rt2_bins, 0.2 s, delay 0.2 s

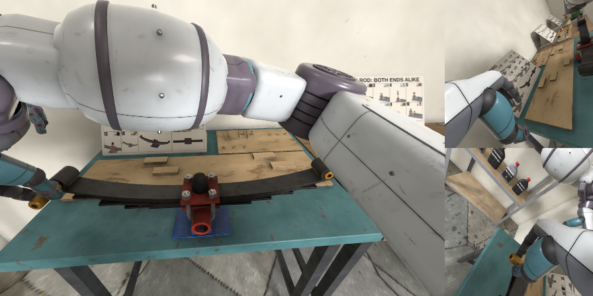R 523 313 152, 31 -11 -95, 9 99 -9, 5, tips 20 40 154, 24 75 155, 9 56 79. L 711 493 185, 17 -20 -97, -63 73 -26, 57, tips 21 -19 153, 30 -97 155, 6 -96 155. Base. Head -4 31. Camera 272 -6 388, 85 -6 -52, -7 -100 0

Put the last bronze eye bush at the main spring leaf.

0 129 128 128 128 128 128 255 128 128 128 128 128 128 128 128 128 128 128 128 128 128 128 134 128 128 128 128 128 128 128 128 128 128 128 128 128 128
